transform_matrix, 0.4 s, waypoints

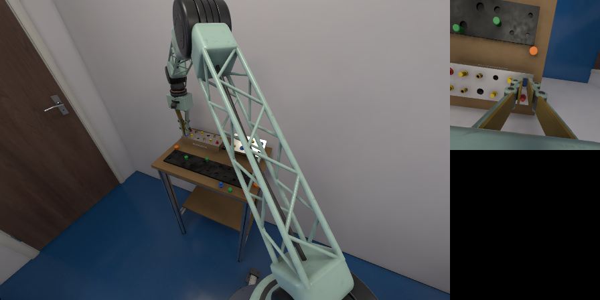R 976 97 961, 0 0 -100, 70 71 0, 12. Base. Head -21 39. Camera 60 179 1523, 72 -28 -63, -36 -93 0
matrix: -0.713 0.701 0.004 0.976 0.701 0.713 0.000 0.097 -0.003 0.002 -1.000 0.961; gripper: 0.012
base: 0.000 0.000 0.000
head: -0.367 0.682

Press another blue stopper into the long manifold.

matrix: -0.713 0.701 0.003 0.976 0.701 0.713 0.000 0.097 -0.003 0.002 -1.000 0.957; gripper: 0.011
head: -0.365 0.683
